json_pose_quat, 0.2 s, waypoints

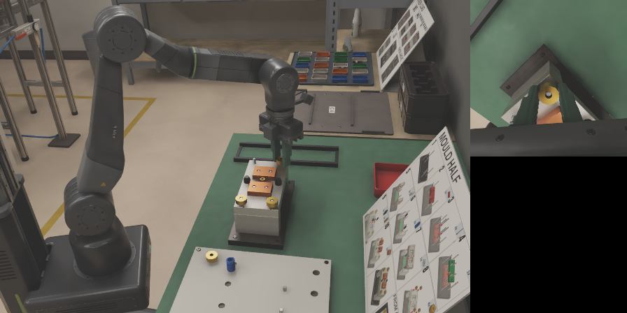R 556 33 98, 1 0 -100, 53 -85 0, 25. Camera 349 -964 742, 7 85 -53, 99 -13 -7
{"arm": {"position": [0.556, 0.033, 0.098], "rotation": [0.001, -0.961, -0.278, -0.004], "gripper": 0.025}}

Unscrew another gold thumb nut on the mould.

{"arm": {"position": [0.555, 0.033, 0.098], "rotation": [0.000, -0.858, -0.513, 0.001], "gripper": 0.000}}
